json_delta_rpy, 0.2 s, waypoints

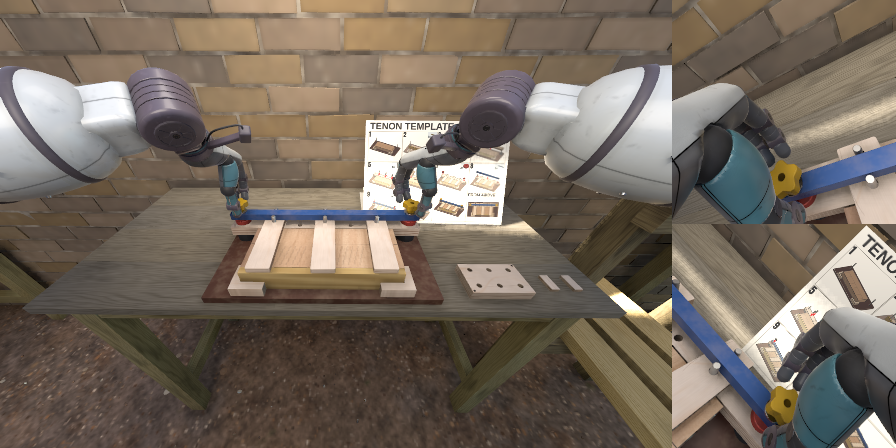R 762 -98 128, 0 -2 -100, 88 48 -1, 53, tips 21 21 153, 30 94 154, 6 95 154. L 699 324 129, 0 -2 -100, -94 -33 1, 53, tips 21 -21 153, 30 -95 155, 5 -95 154. Camera 266 13 416, 79 12 -60, 15 -99 0

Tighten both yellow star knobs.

{"right": {"position": {"x": 0.5, "y": -1.0, "z": 0.0}, "rotation": {"roll": 1.0, "pitch": 0.0, "yaw": 19.7}, "thumb": {"thumb_x": 0.2, "thumb_y": 0.2, "thumb_z": 0.0}, "index": {"index_x": 0.0, "index_y": -0.2, "index_z": 0.0}, "middle": {"middle_x": 0.2, "middle_y": 0.7, "middle_z": 0.0}}, "left": {"position": {"x": 1.3, "y": -0.3, "z": 0.1}, "rotation": {"roll": 1.0, "pitch": 0.0, "yaw": 19.6}, "index": {"index_x": 0.1, "index_y": -0.4, "index_z": 0.0}, "middle": {"middle_x": 0.5, "middle_y": -0.7, "middle_z": 0.0}}}
